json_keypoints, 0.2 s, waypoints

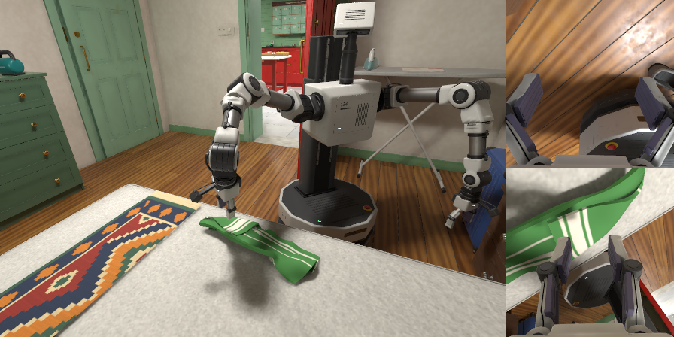R 432 -695 646, -31 3 -95, -91 -31 29, 40. L 563 248 407, 0 0 -100, 0 -100 0, 96. Camera 1101 -828 1122, -85 29 -45, 33 94 -3
{"right": {"points": [469.6, -698.5, 759.4, 459.1, -685.5, 636.9, 404.9, -703.8, 654.1]}, "left": {"points": [563.1, 247.3, 527.1, 563.1, 189.7, 406.9, 563.1, 305.7, 407.3]}}

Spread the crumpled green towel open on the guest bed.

{"right": {"points": [500.1, -675.0, 755.3, 471.8, -672.8, 635.0, 421.5, -690.5, 661.1]}, "left": {"points": [563.2, 247.3, 526.9, 563.3, 189.5, 406.8, 563.3, 305.5, 407.0]}}
